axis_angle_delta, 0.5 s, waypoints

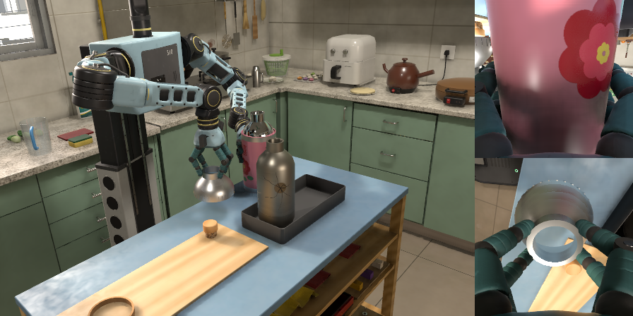R 385 -178 136, 1 0 -100, 100 10 1, 42, tips 19 -28 130, 19 30 131, -19 32 131, -19 -30 130. L 443 31 123, 67 -69 -26, 72 70 0, 106, tips 18 61 131, 19 -62 131, -19 -64 130, -19 63 131. Base. Camera 968 -1138 627, -43 82 -38, 90 44 -5

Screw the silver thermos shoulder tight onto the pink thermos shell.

right position: 0.9 3.1 14.4; rotation: -0.05 0.07 1.00 7.6; gripper: 2.7; thumb: -0.1 1.9 -0.6; index: 0.0 -3.3 -1.2; middle: 0.0 -3.2 -1.1; ring: 0.0 2.9 -1.0
left position: 0.0 0.0 0.0; rotation: -0.77 0.62 -0.16 0.3; gripper: 9.1; thumb: 0.1 -3.3 0.3; index: 0.0 3.8 0.3; middle: 0.1 4.7 0.3; ring: 0.1 -3.5 0.4
